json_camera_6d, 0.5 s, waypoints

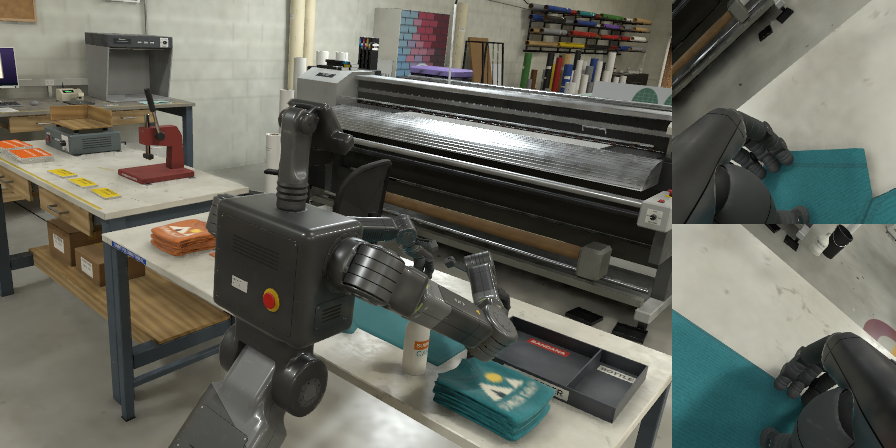R 425 271 1707, -6 95 32, 68 -19 71, 36, tips 14 21 124, 21 72 125, 4 72 125, -12 73 122, -28 75 109. L 275 186 1934, -6 95 31, -68 19 -71, 40, tips 15 -19 125, 21 -74 125, 4 -74 125, -12 -75 122, -27 -77 109. Base. Camera 778, 6 -95 -31
{"right": {"position": [0.425, 0.271, 1.707], "rotation": [-0.727, -0.261, 0.635, 0.683, -0.189, 0.705], "gripper": 0.036, "thumb": [0.014, 0.021, 0.124], "index": [0.021, 0.072, 0.125], "middle": [0.004, 0.072, 0.125], "ring": [-0.012, 0.073, 0.122], "little": [-0.028, 0.075, 0.109]}, "left": {"position": [0.275, 0.186, 1.934], "rotation": [0.728, 0.254, -0.637, -0.683, 0.189, -0.706], "gripper": 0.040, "thumb": [0.015, -0.019, 0.125], "index": [0.021, -0.074, 0.125], "middle": [0.004, -0.074, 0.125], "ring": [-0.012, -0.075, 0.122], "little": [-0.027, -0.077, 0.109]}, "base": [0.000, 0.000, 0.000]}

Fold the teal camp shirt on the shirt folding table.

{"right": {"position": [0.425, 0.275, 1.708], "rotation": [-0.727, -0.261, 0.635, 0.683, -0.188, 0.706], "gripper": 0.036, "thumb": [0.015, 0.021, 0.125], "index": [0.021, 0.072, 0.125], "middle": [0.004, 0.073, 0.125], "ring": [-0.012, 0.073, 0.122], "little": [-0.028, 0.075, 0.109]}, "left": {"position": [0.275, 0.191, 1.935], "rotation": [0.728, 0.254, -0.636, -0.683, 0.188, -0.706], "gripper": 0.040, "thumb": [0.015, -0.019, 0.124], "index": [0.021, -0.074, 0.125], "middle": [0.004, -0.074, 0.125], "ring": [-0.012, -0.075, 0.122], "little": [-0.027, -0.077, 0.109]}, "base": [0.000, 0.000, 0.000]}
